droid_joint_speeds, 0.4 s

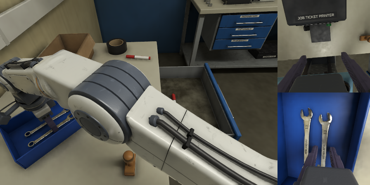R joints 28 62 45 -3 63 105, 839 -490 893, 13 -11 -99, -74 65 -17, 27. L joints -44 20 69 0 91 44, 591 -119 1162, 0 0 -100, 0 -100 0, 80. Torso joints 666. Camera 503 -180 1348, 6 -72 -70, -100 -4 -5

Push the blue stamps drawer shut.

[0.09, -0.50, 0.45, 0.02, 0.04, -0.20, 0.66, 0.00, 0.00, 0.00, 0.00, 0.00, 0.00, 0.00, 0.000]
